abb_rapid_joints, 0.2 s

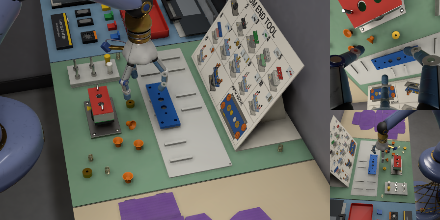R joints 13 28 25 101 -19 57 -14, 513 37 110, -2 -7 -100, 82 57 -6, 93, tips 0 -57 147, 46 27 147, -46 27 147. Torso joints 539. Base. Camera 231 -1067 1092, 22 69 -69, 95 -30 0
MoveAbsJ [12.7,28.1,25.3,100.9,-18.6,56.7,-13.8], vmax, fine, tool0;
g_MoveTo 93.1;
Set_thumb [0.0,-57.2,146.9];
Set_index [45.7,26.8,146.7];
Set_middle [-46.5,26.5,146.7];
Set_torso [539.2];
Set_base [0.0,0.0,0.0];

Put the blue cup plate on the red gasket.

MoveAbsJ [11.1,31.2,23.1,96.3,-17.4,56.9,-6.7], vmax, fine, tool0;
g_MoveTo 93.6;
Set_thumb [0.0,-55.1,146.9];
Set_index [47.7,27.8,146.7];
Set_middle [-47.2,27.5,146.6];
Set_base [0.0,0.1,0.0];
